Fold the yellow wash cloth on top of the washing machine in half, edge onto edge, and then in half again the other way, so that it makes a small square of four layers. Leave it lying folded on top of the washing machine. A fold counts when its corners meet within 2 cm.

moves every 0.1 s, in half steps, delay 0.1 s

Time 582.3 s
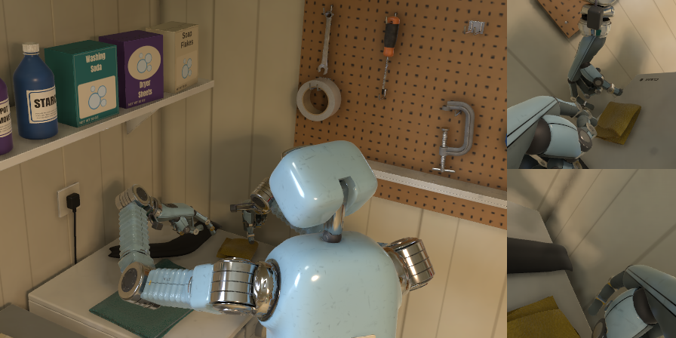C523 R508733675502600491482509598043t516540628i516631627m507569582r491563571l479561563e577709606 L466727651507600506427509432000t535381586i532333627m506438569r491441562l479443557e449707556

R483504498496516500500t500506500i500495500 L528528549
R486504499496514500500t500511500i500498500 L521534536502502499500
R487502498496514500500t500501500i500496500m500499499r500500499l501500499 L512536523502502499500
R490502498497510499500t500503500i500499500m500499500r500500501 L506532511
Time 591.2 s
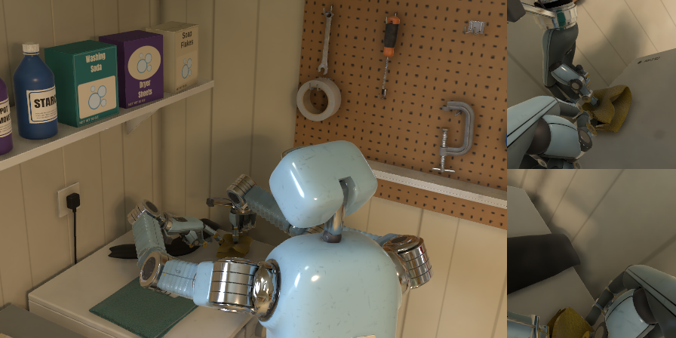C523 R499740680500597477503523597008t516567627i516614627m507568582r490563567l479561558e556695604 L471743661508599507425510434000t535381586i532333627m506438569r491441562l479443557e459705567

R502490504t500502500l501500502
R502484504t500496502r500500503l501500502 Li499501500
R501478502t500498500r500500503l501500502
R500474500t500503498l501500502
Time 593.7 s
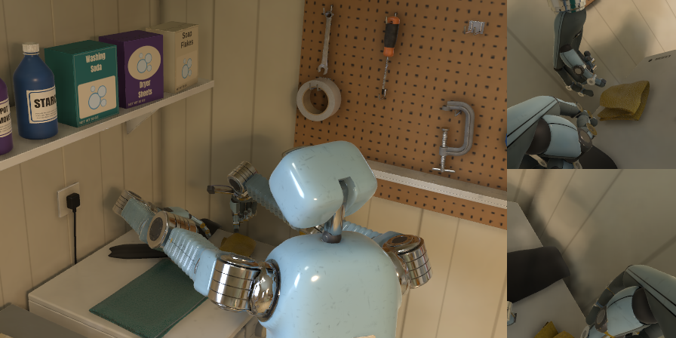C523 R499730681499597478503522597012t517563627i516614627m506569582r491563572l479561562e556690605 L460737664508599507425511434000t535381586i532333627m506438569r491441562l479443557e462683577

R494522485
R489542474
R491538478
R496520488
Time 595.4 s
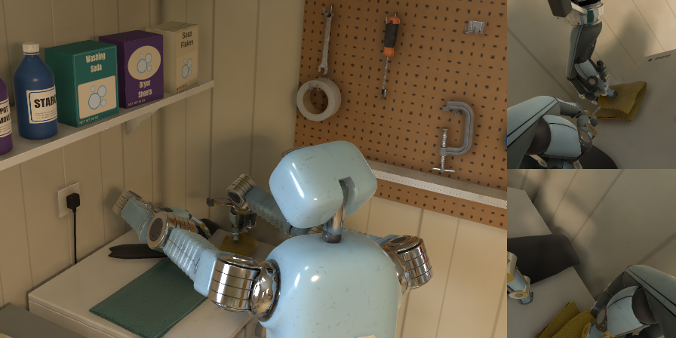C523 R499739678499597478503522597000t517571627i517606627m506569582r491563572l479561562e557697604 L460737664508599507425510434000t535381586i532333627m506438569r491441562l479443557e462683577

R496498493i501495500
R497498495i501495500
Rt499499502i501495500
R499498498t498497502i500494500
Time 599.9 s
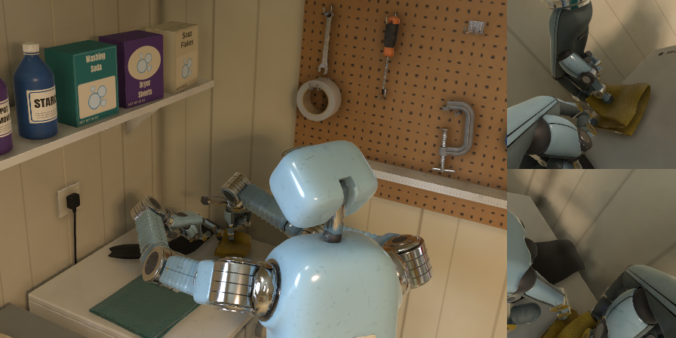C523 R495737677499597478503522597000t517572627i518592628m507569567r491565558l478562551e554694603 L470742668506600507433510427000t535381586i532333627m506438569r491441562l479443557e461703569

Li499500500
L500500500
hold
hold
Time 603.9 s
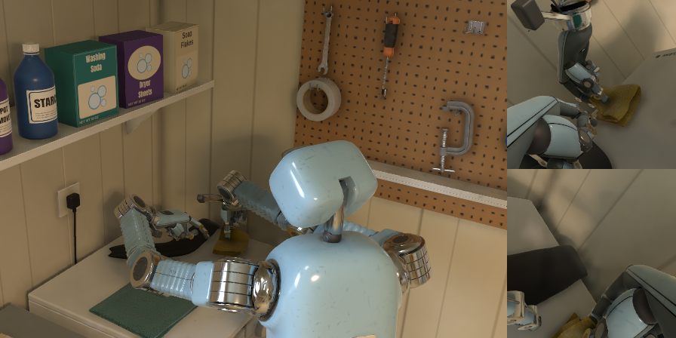C523 R492737680499597478503522597000t516572627i518593628m507569567r491565558l478562551e547685601 L460737661507599508433511427000t535381586i532333627m506438569r491441562l479443557e455703564

R501502506505500502500t500498501i499512500m500500505r500499505l501499504
R502502508506500499500t499490501i498520499m500500512r500497510l502497508
R503502510506500499500t500492500i499520499m500499508r500499510l501499509
R502500508507500501500t500493498i499511499r500500507l501500506
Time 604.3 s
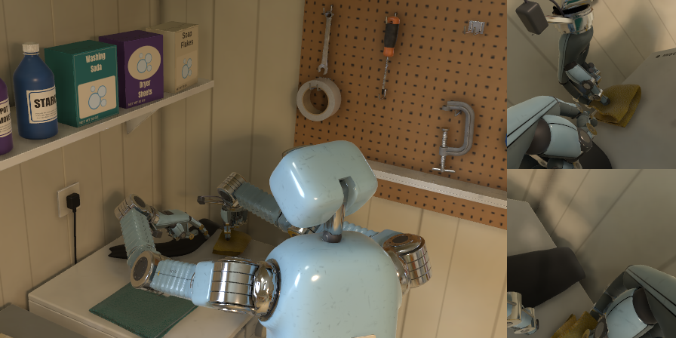C523 R492738682500598481503519598005t516567628i517607628m507568575r491563565l479560557e547686601 L460737661507599508433511427000t535381586i532333627m506438569r491441562l479443557e455703564

R502502508507500501500t501496498m500500505r500501504l501501503
R503502510507500501500t501503497r500500502l501500502
R500502509506500499500t500502500
R501500506506500499500r500500501
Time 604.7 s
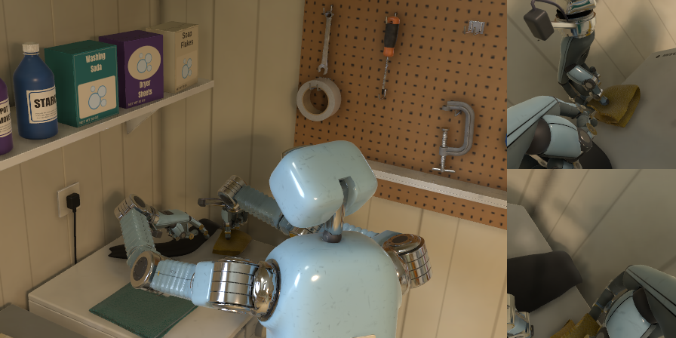C523 R493738684499599486503514599011t517564626i516614627m507568581r491563571l479560563e549689601 L460737661507599508433511427000t535381586i532333627m506438569r491441562l479443557e455703564

R502498504
R504496503504500500500t500504496m500499500
R502488504t499504497
R501480502503500501500
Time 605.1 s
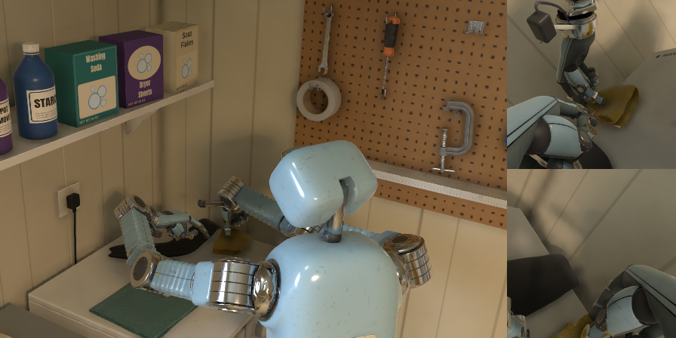C523 R493737685500599490503510599008t517567626i516614627m507570582r491563572l479560563e549690601 L460737661507599508433511427000t535381586i532333627m506438569r491441562l479443557e455703564

R499470498t498496500
R500464496t498493501
R500460496t499493501
R499468494
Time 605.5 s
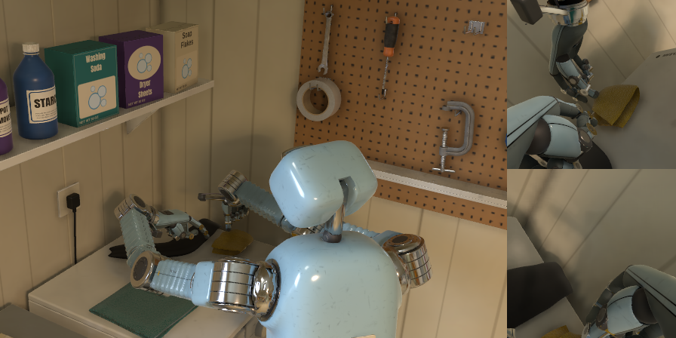C523 R493731685499600491503509600009t517567626i516614627m507569582r491563572l479560563e550689602 L460737661507599508433511427000t535381586i532333627m506438569r491441562l479443557e455703564

R500478491
hold
Rt499499500
hold
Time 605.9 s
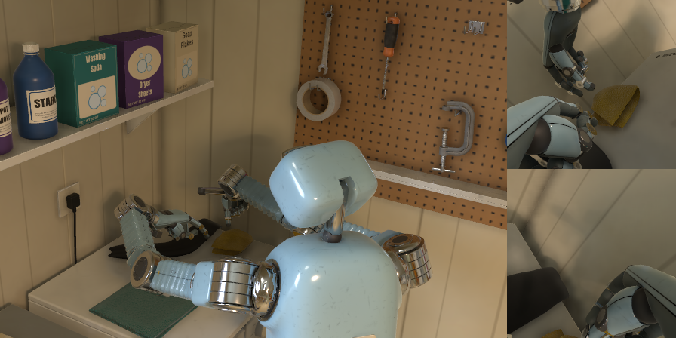C523 R493727684499600491503509600010t517565627i516614627m507569582r491563572l479560563e551688603 L460737661507599508433511427000t535381586i532333627m506438569r491441562l479443557e455703564

hold
hold
R498498496502500499500t499493501i500505501 L493498495
R497500495t500484501i500517500 L485496490
R495502491500502500500t500472500i500528500m500501500 L475494484
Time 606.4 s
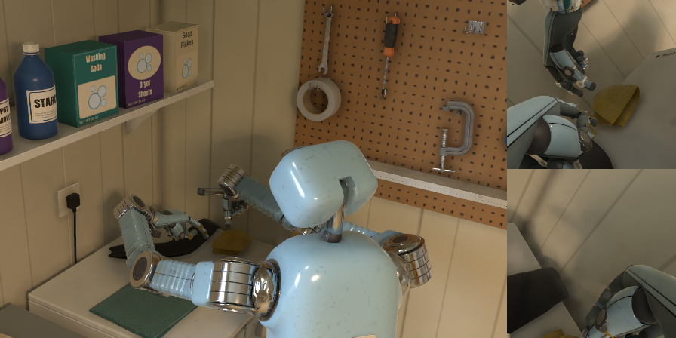C523 R492727684500600492503508600015t517562627i516617628m507568582r491563572l479560563e551688603 L459737660507599508433511427000t535381586i532333627m506438569r491441562l479443557e454703564

R494504489500504500500t500472501i501534500 L470492482
R494502489502504499500t500475499 L470492482
R494502489t499488499i500512499 L475494484
R494504489503502501500t499489498 L482496487
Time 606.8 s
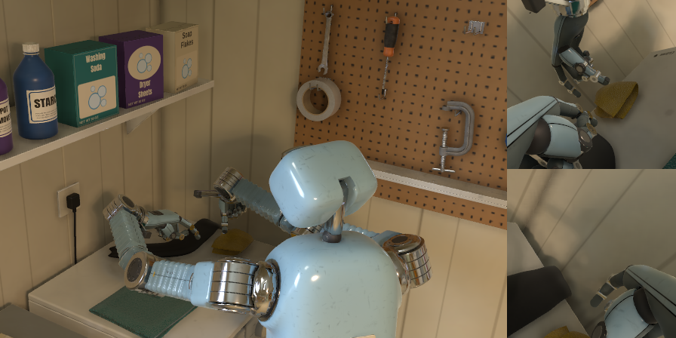C523 R491728682500600492506508600065t517530628i517654628m507569582r491563572l479560563e550689602 L453736656507599508433511427000t535381586i532333627m506438569r491441562l479443557e452702562

R494506489 L489496492
R494508489500502500500 L495498496
R497510490500504500500t500498499
R499510494502504499500
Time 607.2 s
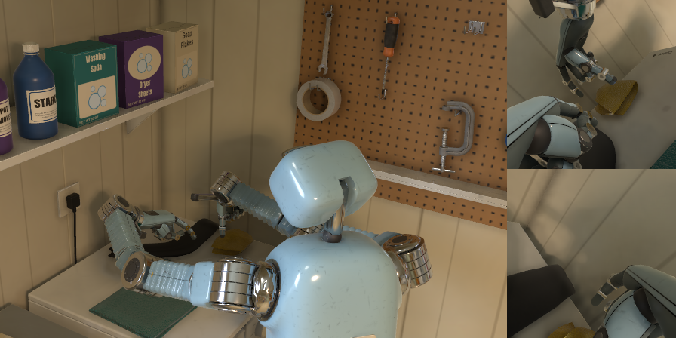C523 R490729680499600493507507599073t516523627i516655627m507569582r491563572l479560563e549691601 L451735655507599508433511427000t535381586i532333627m506438569r491441562l479443557e450702561

R498510496
R498510496502502499500
R498512496503504501500
R501512497
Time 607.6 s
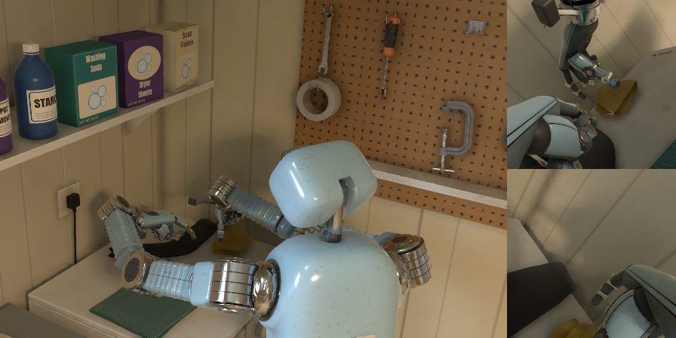C523 R489732679500600495510505599073t516523626i516655627m507569582r491563572l479560563e548692600 L451735655507599508433511427000t535381586i532333627m506438569r491441562l479443557e450702561

R501512497500502500500
R500512500502504499500
R500512500
R500510500502502499500
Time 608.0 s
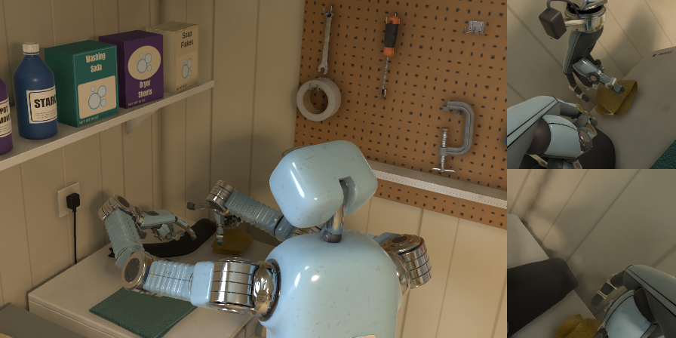C523 R489735679500600496512504599073t516523626i516655627m507569582r491563572l479560563e547693599 L451735655507599508433511427000t535381586i532333627m506438569r491441562l479443557e450702561

R502512499
R502510499501502502500
R499508498501504502500
R499506498
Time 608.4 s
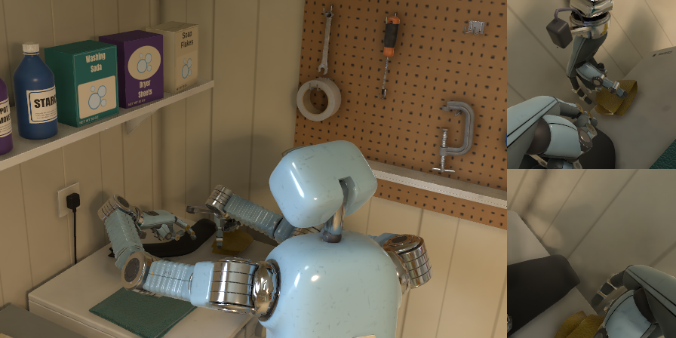C523 R489737679499600496514504599073t516523626i516655627m507569582r491563572l479560563e547694598 L451735655507599508433511427000t535381586i532333627m506438569r491441562l479443557e450702561

R500504500
R503502501
hold
hold
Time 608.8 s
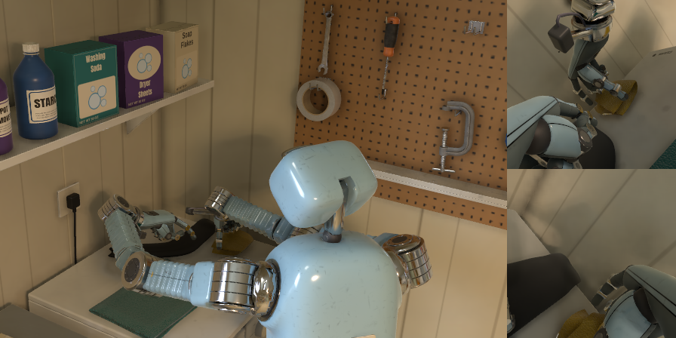C523 R489738679499600497515503599073t516523626i516655627m507569582r491563572l479560563e546693597 L451735655507599508433511427000t535381586i532333627m506438569r491441562l479443557e450702561

hold
R503510496502500499500
R503522494504500498500
R503522496e507510501
R502514499e506502503
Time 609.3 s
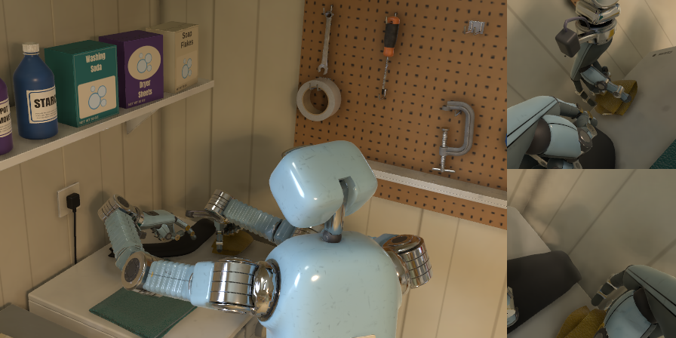C523 R489741678500600498515502599073t516523626i516655627m507569582r491563572l479560563e547695597 L451735655507599508433511427000t535381586i532333627m506438569r491441562l479443557e450702561

Rm500499500e504500503
R502502499
Rm501499500
hold
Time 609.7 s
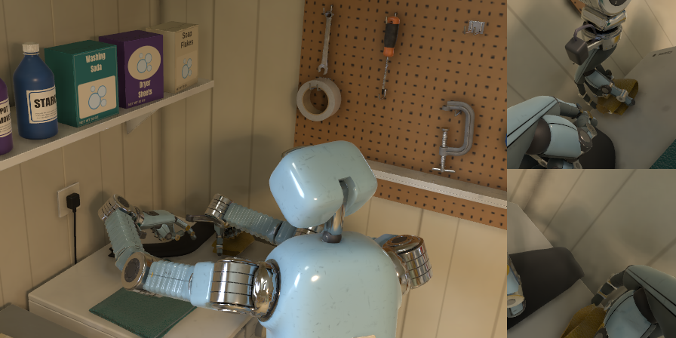C523 R490743678500600498515502599073t516523626i516655627m507569582r491563572l479560563e547696598 L451735655507599508433511427000t535381586i532333627m506438569r491441562l479443557e450702561

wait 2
Rt500506500i500494500
Rt500509502i500488500
Rt500511501i500489500
Rt500506502i500500501
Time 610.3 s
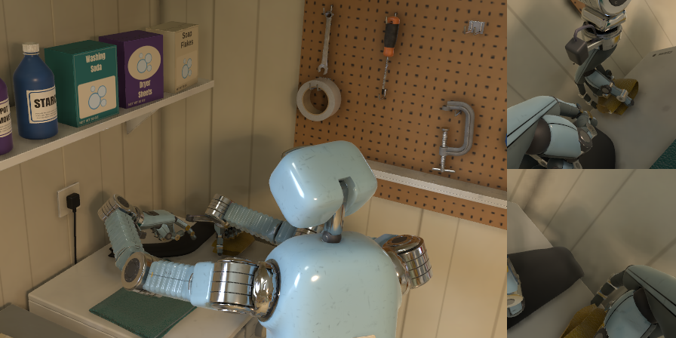C523 R490743678500600498515502599065t516527627i516648627m508568582r491563572l479560563e547696598 L451735655507599508433511427000t535381586i532333627m506438569r491441562l479443557e450702561

Rt500504501i500496501m500500498r500500498l501500498
Rt500505501i501492501m500499496r500499496l501500496
Rm500499496
Ri500494501m500499496r500500496l501500496
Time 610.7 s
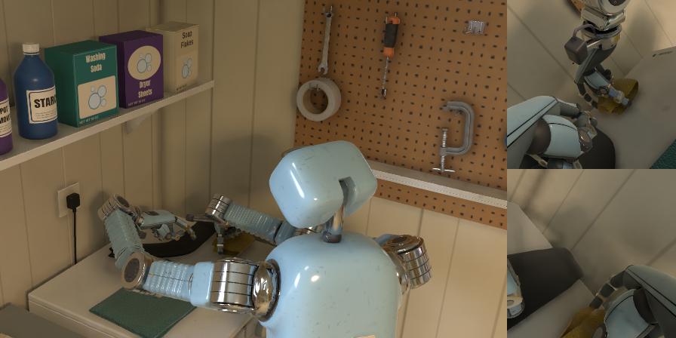C523 R490742678500600498515502599054t516534629i516641628m508568580r491563570l480560561e547696598 L451735655507599508433511427000t535381586i532333627m506438569r491441562l479443557e450702561

Rt500505499i500496500m500499496r499500496l501500496
Rt500503499i500498500m500499496r499500496
Ri500500499m500499496r499500496l501500497
Ri500502500m500499496r500500496l500500497
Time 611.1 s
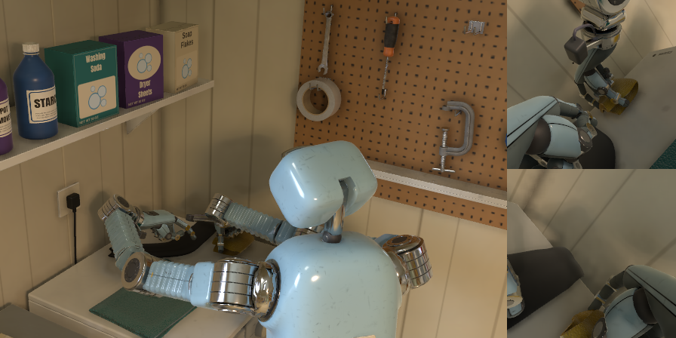C523 R490743678500600498515502599046t516538628i517635629m508567575r491562565l479560556e547696598 L451735655507599508433511427000t535381586i532333627m506438569r491441562l479443557e450702561

Rt500502500i500501499m500500497r500501498l500501498
Rm500501499r500502500l501501500
Rt500501500m500501502r499501502l501500502
Ri500501500
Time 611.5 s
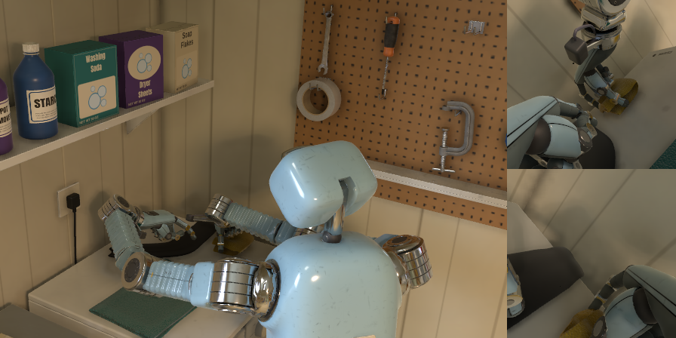C523 R490743678500600498515502599046t517539627i517636628m507567571r491563562l479561554e547696598 L451735655507599508433511427000t535381586i532333627m506438569r491441562l479443557e450702561

R501498497496502502500t500498501i500503500m500500503r500500503l501500502
R501494497490502503500t500498502i500508500m500499505r500500506l501500502
R498492496488500502500t500495500i500511500m500499506r500500506l500500502
R498490496489500501500t500491498m500501506r500500506l500500502
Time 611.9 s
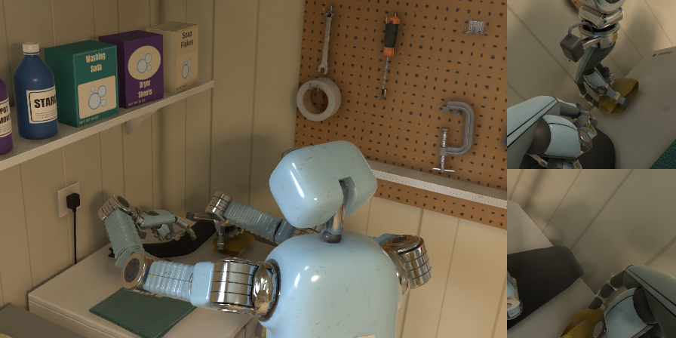C523 R490742678499600494516506599049t517538629i517640628m507568575r491563566l479561557e547694598 L451735655507599508433511427000t535381586i532333627m506438569r491441562l479443557e450702561

R500486500494500501500t500491498r500500503l501500502
R503484505r500501502l501500502e502480508
R502476508501500502500l501500502e506482511
R504466507504500500500l500500502e508490507
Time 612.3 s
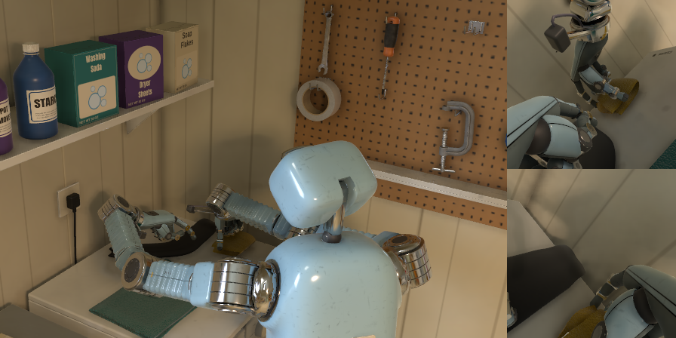C523 R489740678498599489515511598063t516529627i517648628m507569581r491563571l479561560e546689599 L451735655507599508433511427000t535381586i532333627m506438569r491441562l479443557e450702561

R502452499506500499500l500500502
R500444491508500498500
R499454485506500499500t500501499l501500501
R498472483504500500500l501500501
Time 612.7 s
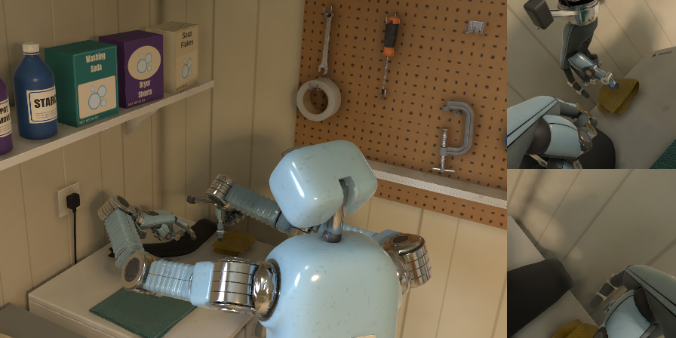C523 R490730678499600493515507599063t516528627i517648628m507569581r491563572l479561562e548688601 L451735655507599508433511427000t535381586i532333627m506438569r491441562l479443557e450702561

R499488489
R500496496
hold
hold
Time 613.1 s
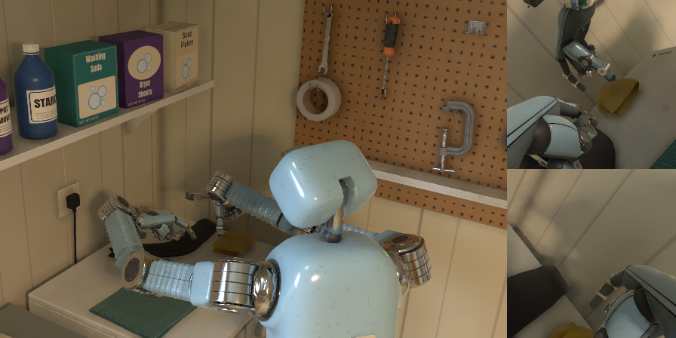C523 R489726676499600496515505599062t517530626i517648628m507569581r491563572l480561563e549689601 L451735655507599508433511427000t535381586i532333627m506438569r491441562l479443557e450702561

R519496497500496500500
R539494493497494499500
R565492490493490499500
R579488487493488499500
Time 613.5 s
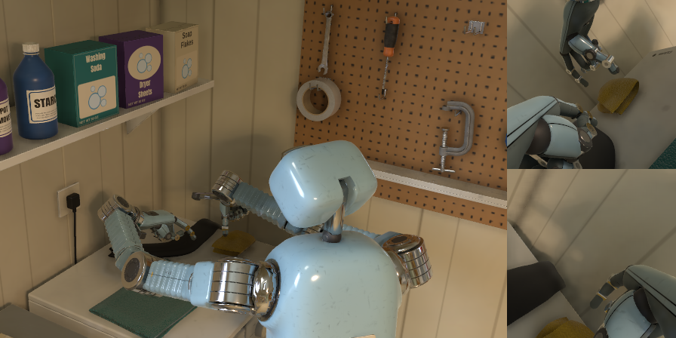C523 R495725675499600494512506599062t517530626i517648628m507569581r491563572l480561563e555692604 L451735655507599508433511427000t535381586i532333627m506438569r491441562l479443557e450702560

R586486484493486499500
R586486484491486500500e592526519
R578488486493488499500e580518514
R566490488493490499500e566514508
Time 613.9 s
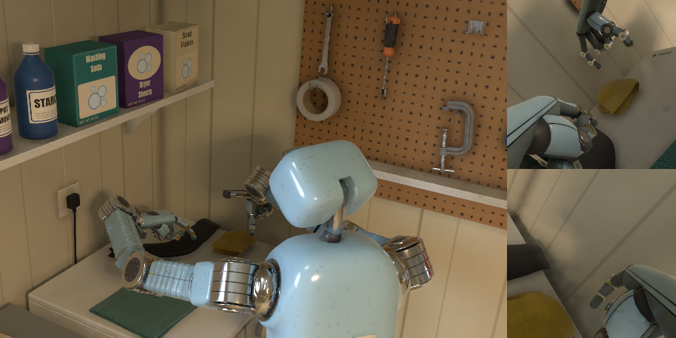C523 R513722671500599490502510599062t517530626i517648628m507569581r491563572l480561563e575701609 L451735655507599508433511427000t535381586i532333627m506438569r491441562l479443557e450702561

R549492490493492499500
R535494493496494500500
R519496497
R506498499499500498500
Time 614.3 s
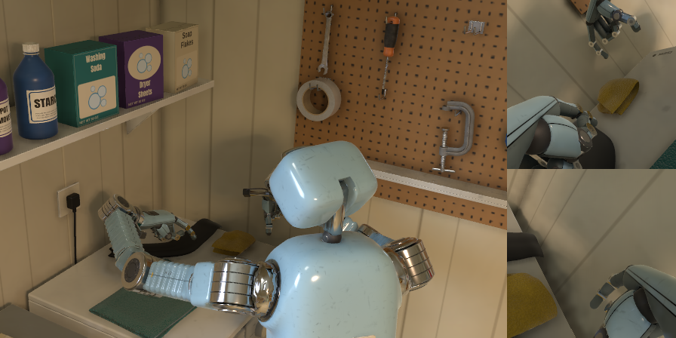C523 R523721669500599487496513599062t517530626i517648628m507569581r491563572l480561563e587703610 L451735655507599508433511427000t535381586i532333627m506438569r491441562l479443557e450702561

hold
hold
R507500492t500494500i500507500 L501486488
R512498485503500501500 L501470477
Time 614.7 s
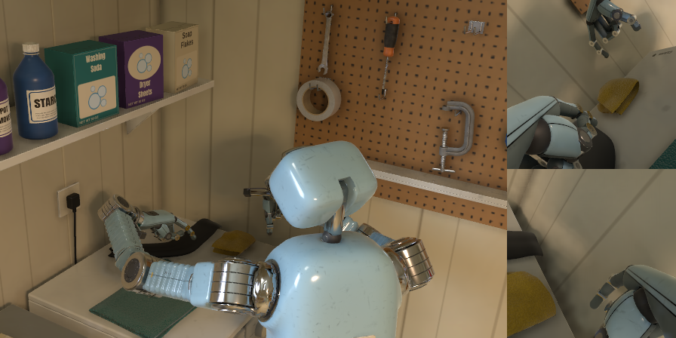C523 R523721669501599486496514599062t517530626i517648628m507569581r491563572l480561563e587703610 L451735655507599508433511427000t535381586i532333627m506438569r491441562l479443557e450702560

R516496475 L498456462
R518496470504500500500t500497500 L498448449
R522498468504500500500 L500450439
R523496470504500500500 L500456436
